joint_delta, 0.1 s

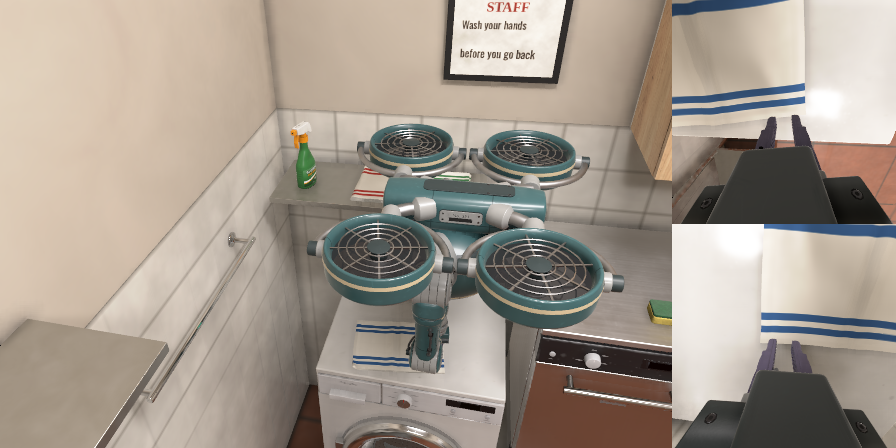R joints -50 -9 13 119 5 -69 -115, 41 -228 902, 0 0 -100, 99 14 0, 21. L joints 1 4 -92 92 0 -88 10, 12 -34 904, 0 -1 -100, -99 -14 0, 22. Torso joints 786. Camera -40 1141 2225, 23 -79 -56, -97 -25 -5

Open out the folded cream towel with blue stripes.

R487508509458519552494500 L487484486446487537505500
